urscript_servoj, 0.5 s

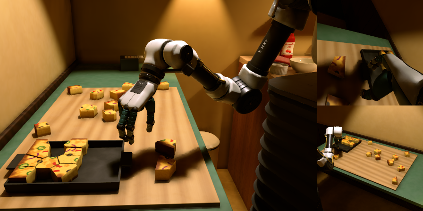R joints 8 17 120 30 -90 -14, 446 -244 97, 1 -1 -100, 89 45 0, 64, tips 15 7 124, 24 86 125, 6 86 125, -10 40 66, -21 39 60. Torso joints 422. Base. Camera 692 406 439, -39 -85 -36, -91 42 1
servoj([0.1332, 0.2949, 2.0992, 0.5231, -1.5689, -0.2358])
rq_move(84)
set_thumb([0.015, 0.007, 0.124])
set_index([0.024, 0.086, 0.125])
set_middle([0.006, 0.086, 0.125])
set_ring([-0.010, 0.040, 0.066])
set_little([-0.021, 0.039, 0.060])
set_torso([0.422])
set_base([0.000, 0.000, 0.0000])

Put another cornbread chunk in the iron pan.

servoj([-0.2291, 0.6931, 2.3802, 0.7844, -1.3207, -0.0708])
set_little([-0.021, 0.039, 0.059])
set_base([0.000, 0.000, 0.0005])
